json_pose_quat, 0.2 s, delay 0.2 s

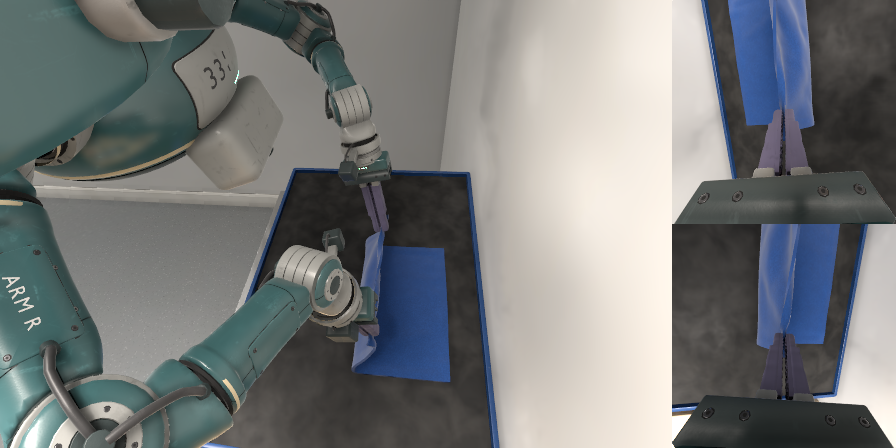R 301 -106 1074, 21 26 -94, 97 1 22, 3. L 300 110 1075, 22 -25 -94, -97 0 -22, 3. Camera 351 -387 1620, -18 66 -73, 98 16 -10
{"right": {"position": [0.301, -0.106, 1.074], "rotation": [0.012, -0.684, -0.709, -0.169], "gripper": 0.003}, "left": {"position": [0.300, 0.110, 1.075], "rotation": [0.011, 0.688, -0.706, 0.169], "gripper": 0.003}}

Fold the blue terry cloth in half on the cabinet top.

{"right": {"position": [0.363, -0.105, 1.035], "rotation": [-0.016, -0.673, -0.712, -0.199], "gripper": 0.000}, "left": {"position": [0.364, 0.111, 1.036], "rotation": [-0.018, 0.681, -0.705, 0.196], "gripper": 0.000}}
